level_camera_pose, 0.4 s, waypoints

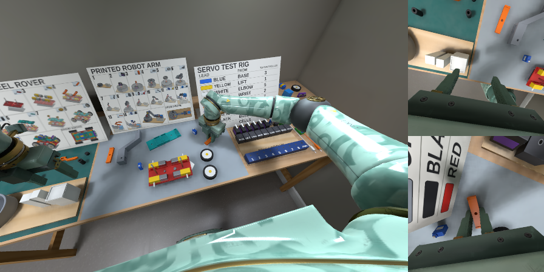R 33 522 398, 0 100 0, 74 0 -67, 17. L -430 389 152, 0 100 0, 97 0 26, 73. Base. Camera 535, 0 78 62, 100 0 0
R508631349500600500574500433017 L392597288500600500597500526073 B500500500

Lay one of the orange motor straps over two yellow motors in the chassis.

R508616349500600500574500433009
